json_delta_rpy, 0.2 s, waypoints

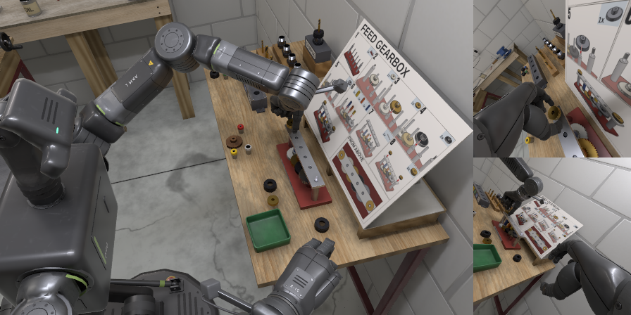R 518 -190 166, 37 34 -86, 64 58 50, 51, tips 15 14 124, 23 79 126, 6 79 125, -10 40 66, -21 39 59. L 591 248 109, 0 0 -100, 0 -100 0, 22, tips 15 -21 124, 15 -73 126, 6 -43 74, -10 -40 66, -21 -39 60. Base. Camera 404 -448 782, 2 67 -74, 98 -14 -10

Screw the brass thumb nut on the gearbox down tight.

{"right": {"position": {"x": -0.2, "y": 0.0, "z": -0.1}, "rotation": {"roll": -0.1, "pitch": 0.0, "yaw": 0.0}, "thumb": {"thumb_x": 0.1, "thumb_y": 0.7, "thumb_z": 0.0}, "index": {"index_x": 0.0, "index_y": 0.5, "index_z": -0.7}, "middle": {"middle_x": 0.0, "middle_y": -0.8, "middle_z": 0.0}, "ring": {"ring_x": 0.0, "ring_y": 0.0, "ring_z": -0.2}, "little": {"little_x": 0.3, "little_y": -0.2, "little_z": -0.5}}, "left": {"position": {"x": -0.4, "y": 0.3, "z": -0.4}, "rotation": {"roll": 0.0, "pitch": 0.0, "yaw": -0.1}, "grip": 0.16, "thumb": {"thumb_x": 0.0, "thumb_y": -4.0, "thumb_z": 0.0}, "index": {"index_x": 0.0, "index_y": 6.0, "index_z": 0.0}, "middle": {"middle_x": -0.1, "middle_y": -0.4, "middle_z": -0.4}, "ring": {"ring_x": 0.0, "ring_y": 0.0, "ring_z": -0.1}, "little": {"little_x": 0.0, "little_y": -0.1, "little_z": -0.2}}, "base": {"forward": 0.3, "left": 0.2, "turn_left": 0.0}}
